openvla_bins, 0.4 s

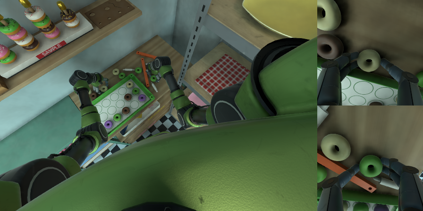R -37 -211 952, 0 33 95, 84 52 -18, 46, tips 0 -31 145, 12 31 146, -12 32 146. L -402 -128 924, 0 33 94, 54 -79 28, 47, tips 0 31 145, 12 -32 146, -12 -32 146. Base. Camera 848, 0 -33 -94

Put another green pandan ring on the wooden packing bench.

128 127 126 128 128 128 92 128 121 129 128 133 129 128 134 129 128 127 126 128 128 128 93 128 135 129 128 122 129 128 122 129 128 128 128
